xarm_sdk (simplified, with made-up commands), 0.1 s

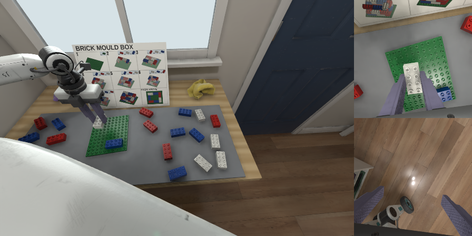R 271 -500 121, 0 0 -100, -71 -71 0, 128. L 345 463 83, 0 1 -100, 41 -91 0, 30. Base. Head 22 51. Camera 140 28 530, 58 24 -78, 38 -93 0
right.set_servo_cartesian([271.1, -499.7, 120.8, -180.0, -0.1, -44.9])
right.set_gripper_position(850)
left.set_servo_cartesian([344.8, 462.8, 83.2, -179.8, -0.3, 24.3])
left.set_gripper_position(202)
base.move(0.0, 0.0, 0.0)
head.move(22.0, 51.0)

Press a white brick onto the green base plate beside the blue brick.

right.set_servo_cartesian([271.2, -499.7, 120.7, -180.0, -0.1, -44.9])
left.set_servo_cartesian([345.0, 414.3, 77.5, -180.0, -0.1, 29.2])
left.set_gripper_position(1)
base.move(-0.1, 0.0, 0.0)
head.move(21.9, 51.0)
